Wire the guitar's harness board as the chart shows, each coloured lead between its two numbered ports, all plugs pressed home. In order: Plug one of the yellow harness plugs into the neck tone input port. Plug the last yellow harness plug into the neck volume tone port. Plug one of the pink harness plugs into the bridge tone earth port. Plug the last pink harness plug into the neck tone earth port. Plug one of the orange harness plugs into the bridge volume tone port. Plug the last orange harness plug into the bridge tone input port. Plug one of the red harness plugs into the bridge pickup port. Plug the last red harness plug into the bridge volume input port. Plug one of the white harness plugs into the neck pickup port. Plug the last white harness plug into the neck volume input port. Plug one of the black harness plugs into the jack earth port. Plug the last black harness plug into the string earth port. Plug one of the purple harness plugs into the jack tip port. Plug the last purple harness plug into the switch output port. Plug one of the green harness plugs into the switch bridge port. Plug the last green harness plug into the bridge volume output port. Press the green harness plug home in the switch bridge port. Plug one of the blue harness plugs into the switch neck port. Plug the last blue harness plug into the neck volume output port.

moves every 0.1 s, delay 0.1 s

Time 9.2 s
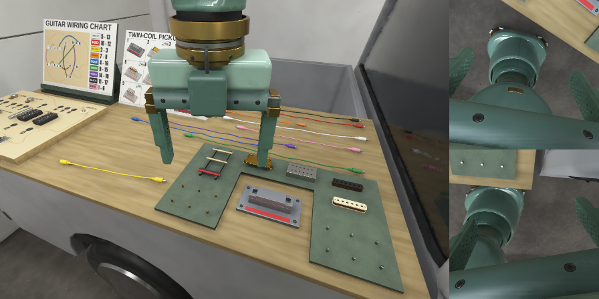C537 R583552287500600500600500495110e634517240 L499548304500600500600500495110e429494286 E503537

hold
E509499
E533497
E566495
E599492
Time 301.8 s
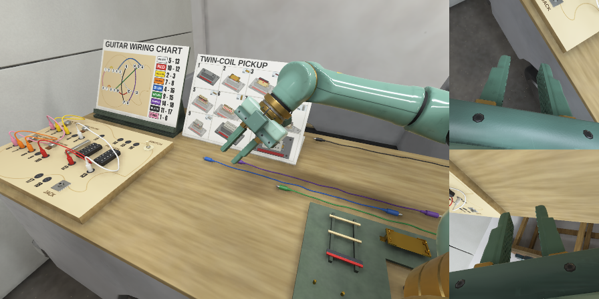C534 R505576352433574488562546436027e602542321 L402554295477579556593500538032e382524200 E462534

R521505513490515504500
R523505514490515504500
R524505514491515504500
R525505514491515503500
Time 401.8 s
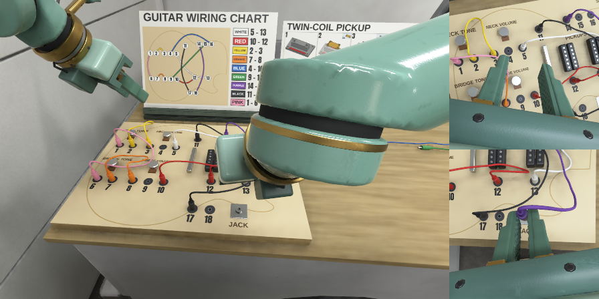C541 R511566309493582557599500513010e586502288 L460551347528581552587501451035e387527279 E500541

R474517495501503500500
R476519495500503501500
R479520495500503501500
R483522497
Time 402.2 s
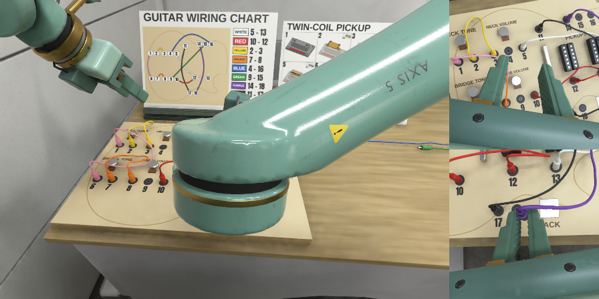C541 R500574307495582557600500508010e570504293 L460551347528581552587501451035e387527279 E500541

R488525499500501500500
R492525501
R496523504
R498519507
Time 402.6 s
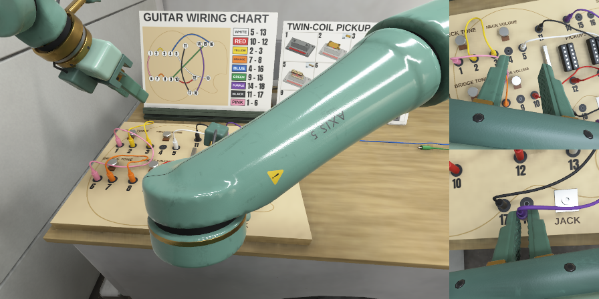C541 R495585307497582557600500506010e560510296 L460551347528581552587501451035e387527279 E500541

R499515509
R500509509
R501505508
R501502506
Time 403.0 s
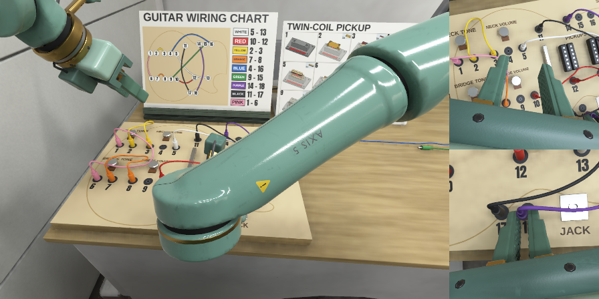C541 R494591311496582557600500507010e559514298 L460551347528581552587501451035e387527279 E500541

R501501504
hold
hold
R500499500
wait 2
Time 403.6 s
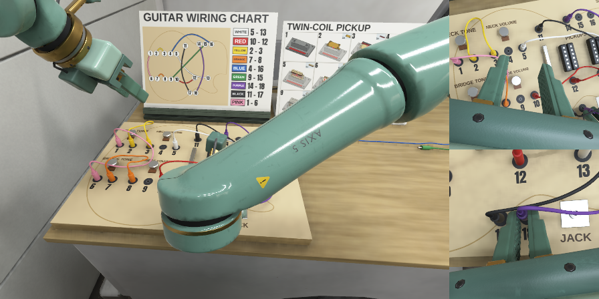C541 R495591313496582557600500507010e560515298 L460551347528581552587501451035e387527279 E500541

R500501499
R501502499
R501502499
R501502500
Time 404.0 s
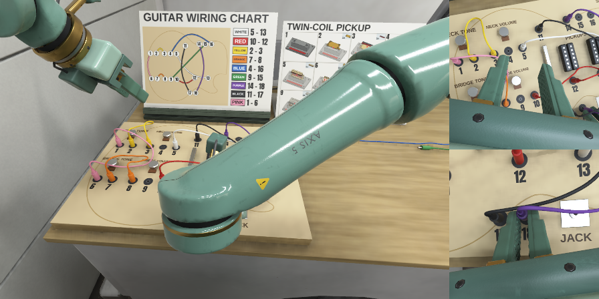C541 R495592312496582557600500507010e560516298 L460551347528581552587501451035e387527279 E500541

R501502500
R500502500
R500502499
R500503499
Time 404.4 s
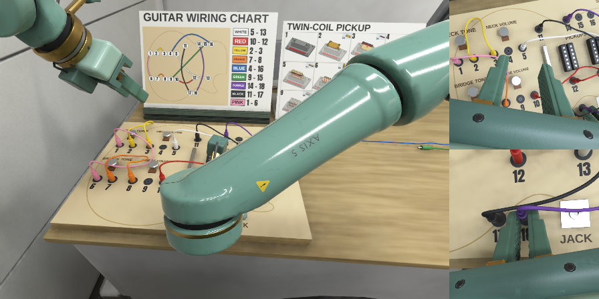C541 R495593313496582557600500507010e560516298 L460551347528581552587501451035e387527279 E500541

hold
R500502499
hold
hold
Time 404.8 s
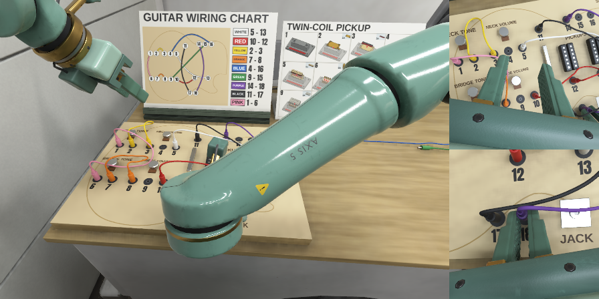C541 R495594313496582557600500507010e559517299 L460551347528581552587501451035e387527279 E500541

hold
R500502499
R500504499
R500505499
R500505500
R500506500
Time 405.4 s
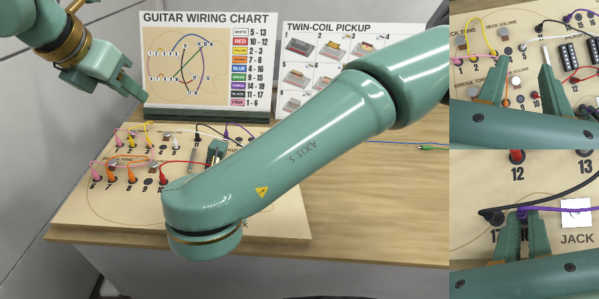C541 R495595313496581558600500507010e559517299 L460551347528581552587501451035e387527279 E500541

R500507500
R500507500
R500506500
hold
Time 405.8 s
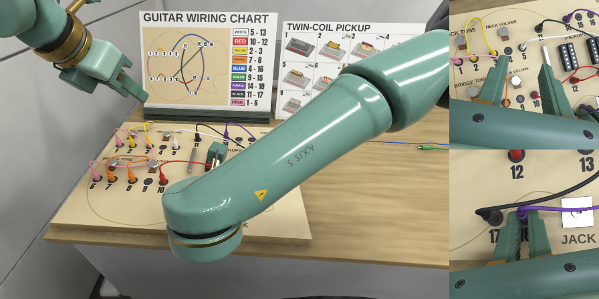C541 R495596313496581558600500506010e559518299 L460551347528581552587501451035e387527279 E500541

R500506500499500500500
hold
hold
R500504500
R500502500
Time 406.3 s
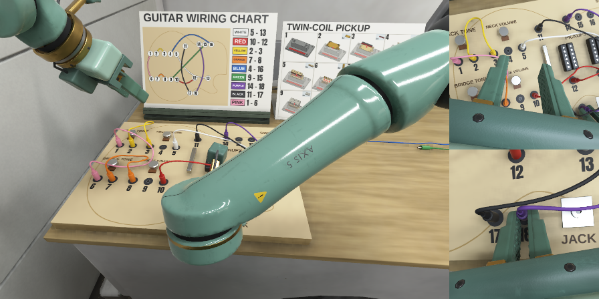C541 R495596313496581559600500506010e558518299 L460551347528581552587501451035e387527279 E500541

R500500500
R500499500
R499497500
R499496500
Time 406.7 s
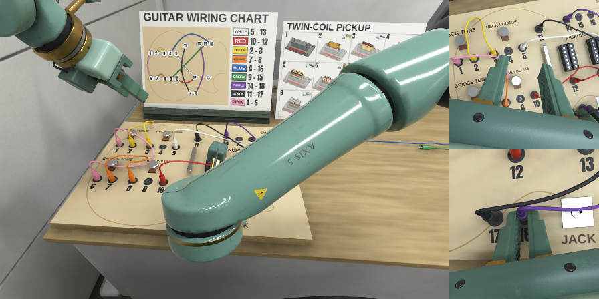C541 R495596312496582557600500506010e559518299 L460551347528581552587501451035e387527279 E500541

hold
hold
R500498499
R500499499501500500514
R500500499501500500512
